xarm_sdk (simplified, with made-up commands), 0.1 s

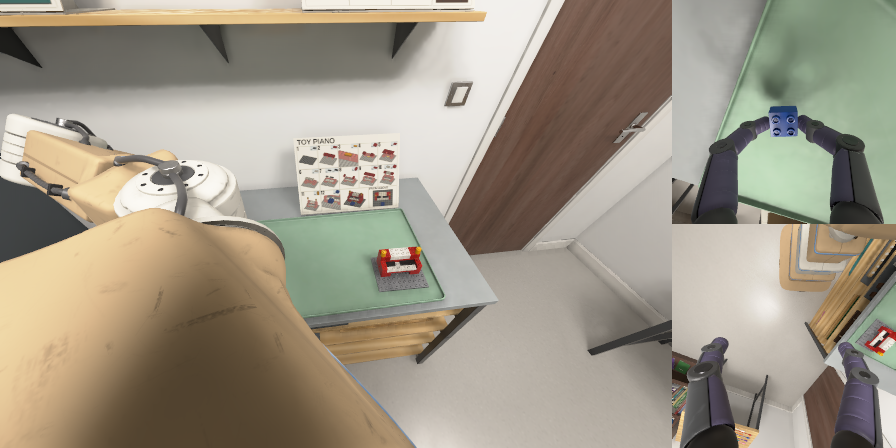R 282 -200 456, 0 0 -100, 0 100 0, 126, tips 0 -74 146, 0 74 147. L -54 676 54, 0 1 -100, 99 11 0, 27, tips 0 22 145, 0 -22 146. Base. Head 58 46. Camera 56 70 653, 37 59 -72, 84 -54 0
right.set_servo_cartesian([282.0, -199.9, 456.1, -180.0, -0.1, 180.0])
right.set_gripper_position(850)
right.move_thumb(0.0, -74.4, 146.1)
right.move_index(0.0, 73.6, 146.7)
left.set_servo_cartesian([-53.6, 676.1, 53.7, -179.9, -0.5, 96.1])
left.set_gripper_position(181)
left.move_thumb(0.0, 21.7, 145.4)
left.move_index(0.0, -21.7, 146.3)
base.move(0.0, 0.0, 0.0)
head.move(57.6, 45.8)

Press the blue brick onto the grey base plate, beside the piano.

right.set_servo_cartesian([282.1, -199.8, 456.1, -180.0, -0.1, 180.0])
left.set_servo_cartesian([-53.2, 675.2, 53.4, -179.9, -0.4, 96.1])
left.set_gripper_position(82)
left.move_thumb(0.0, 14.3, 143.1)
left.move_index(0.0, -10.4, 142.7)
base.move(-0.1, 0.1, 0.0)
